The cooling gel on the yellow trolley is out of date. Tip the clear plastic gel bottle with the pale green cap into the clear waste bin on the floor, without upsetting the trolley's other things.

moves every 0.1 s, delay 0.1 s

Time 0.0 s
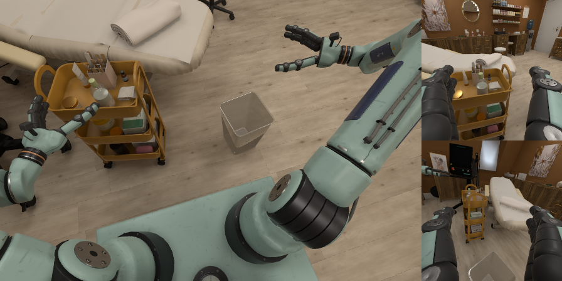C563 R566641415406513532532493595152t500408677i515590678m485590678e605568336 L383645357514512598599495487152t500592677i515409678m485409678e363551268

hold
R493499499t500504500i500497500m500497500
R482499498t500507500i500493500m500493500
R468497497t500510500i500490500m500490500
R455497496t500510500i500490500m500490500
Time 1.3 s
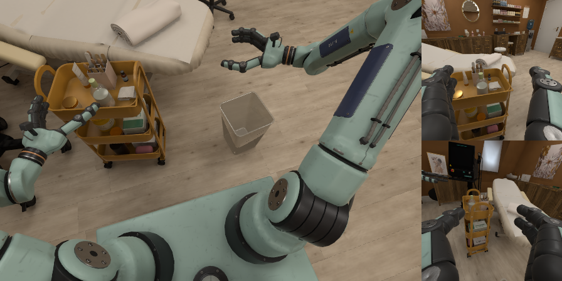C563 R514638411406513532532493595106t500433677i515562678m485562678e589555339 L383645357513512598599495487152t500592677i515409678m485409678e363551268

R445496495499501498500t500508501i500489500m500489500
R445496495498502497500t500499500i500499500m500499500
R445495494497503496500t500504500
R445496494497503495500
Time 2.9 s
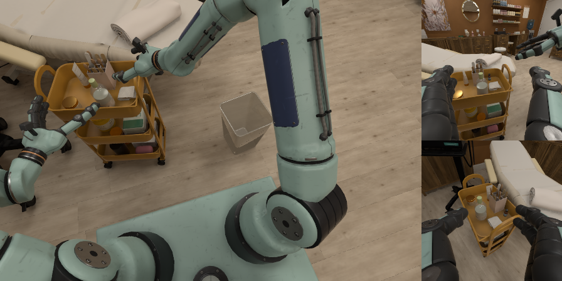C563 R420649403424550542548500588098t500438677i515559678m485559678e524546342 L383645357513512598599495487152t500592677i515409678m485409678e363551268

R456531496496505493500
R458534496497505494500e436521480
R461537497498504494500e435525476
R464537497498503495500e440529476
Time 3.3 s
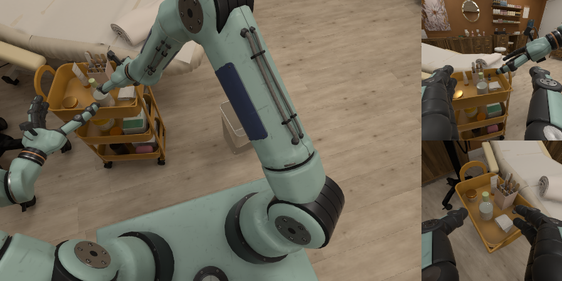C563 R401663401432560542553501585098t500438677i515559678m485559678e498553337 L383645357513512598599495487152t500592677i515409678m485409678e363551268

R472532498499503496500e453527480
R480524499499503498500e467522485
R489514500500502499500e480514490
R496505501e491506494
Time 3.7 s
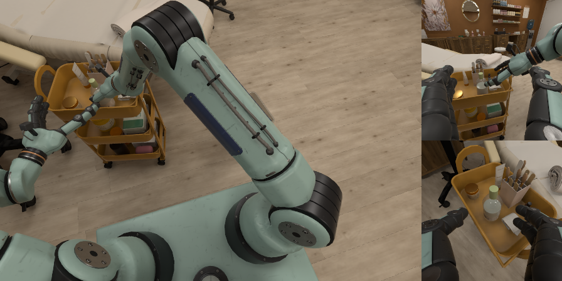C563 R391676400436564543556501583098t500438677i515559678m485559678e479564330 L383645357513512598599495487152t500592677i515409678m485409678e363551268

Re497501497
hold
hold
hold
R494508505e494511502
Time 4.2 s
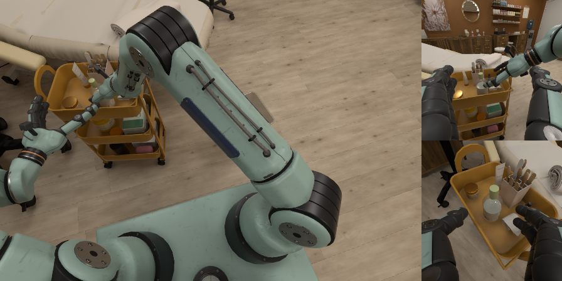C563 R390676400437564543556500583098t500438677i515559678m485559678e477566329 L383645357514512598599495487152t500592677i515409678m485409678e363551268

R487517510e488523504
R479527515e487536510
R475531518t500501499i500498500m500498500e490544516
R477530518t500505499i500494500m500494500e493544516
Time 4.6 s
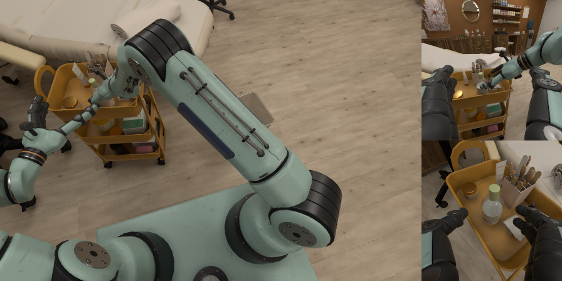C563 R385683404437564543556500583098t500438677i515559678m485559678e473574331 L383645357513512598599495487152t500592677i515409678m485409678e363551268

R480523515t500508500i500491500m500491500e496538513
R484516510t500510500i500489500m500489500e498529508
R489511507t500509500i500489500m500489500e500521506
R495505504t500508500i500488500m500488500e501510503
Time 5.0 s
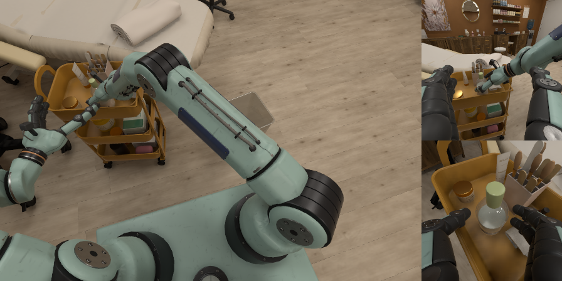C563 R376694411437565543556500583083t500446677i515551678m485551678e472591337 L383645357513512598599495487152t500592677i515409678m485409678e363551268

Rt500508500i500490500m500490500e500502500
R500500500t500510500i500495500m500501500
Rt500501500i500499500m500499500
Rt500509499i500493499m500492499
